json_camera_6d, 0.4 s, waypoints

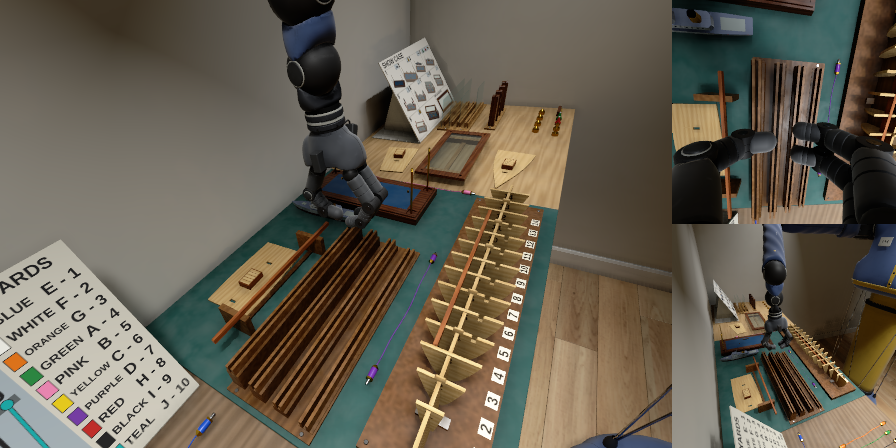R 21 -8 615, 20 81 55, 83 15 -53, 17, tips 0 -20 158, 15 19 160, -15 19 160. Base. Camera 509, -12 -79 -59
{"arm": {"position": [0.021, -0.008, 0.615], "rotation": [0.516, -0.560, 0.648, 0.833, 0.153, -0.531], "gripper": 0.017, "thumb": [0.000, -0.020, 0.158], "index": [0.015, 0.019, 0.160], "middle": [-0.015, 0.019, 0.160]}, "base": [0.000, 0.000, 0.000]}

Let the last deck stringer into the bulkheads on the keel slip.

{"arm": {"position": [-0.086, -0.016, 0.651], "rotation": [0.517, -0.559, 0.648, 0.835, 0.163, -0.525], "gripper": 0.016, "thumb": [0.000, -0.021, 0.159], "index": [0.015, 0.019, 0.160], "middle": [-0.015, 0.019, 0.160]}, "base": [0.000, 0.000, 0.000]}
